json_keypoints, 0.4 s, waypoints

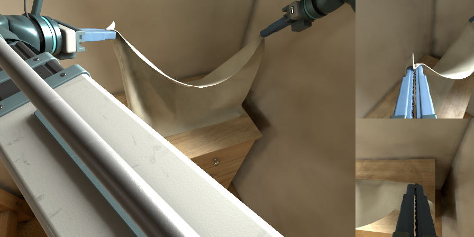R 740 272 1280, 32 56 -77, 69 -69 -21, 2. L 404 599 1362, 90 -9 -42, -10 -99 0, 3. Camera 68 258 1624, 56 26 -79, 44 -90 1
{"right": {"points": [701.3, 205.5, 1371.5, 732.5, 279.8, 1281.9, 747.7, 264.5, 1277.2]}, "left": {"points": [295.5, 610.0, 1412.4, 402.8, 587.7, 1362.2, 405.1, 610.2, 1362.2]}}

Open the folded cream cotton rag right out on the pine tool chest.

{"right": {"points": [669.4, 137.8, 1414.3, 715.6, 239.3, 1369.0, 731.1, 227.9, 1363.5]}, "left": {"points": [230.2, 610.1, 1424.7, 344.5, 598.4, 1388.1, 343.5, 622.2, 1385.2]}}
